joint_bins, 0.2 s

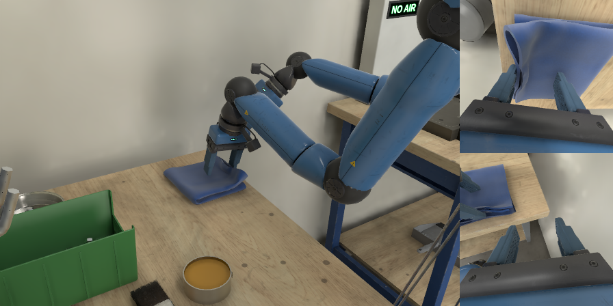R joints -28 42 56 31 -64 119, 658 215 1006, 26 67 -69, 97 -18 18, 61. L joints 14 15 100 -4 -102 -19, 549 346 941, 22 12 -97, 5 99 13, 62. Torso joints 729. Camera -307 837 1502, 76 -46 -47, -51 -86 1

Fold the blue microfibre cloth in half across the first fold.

128 128 128 128 128 128 166 128 129 131 128 124 128 167 128
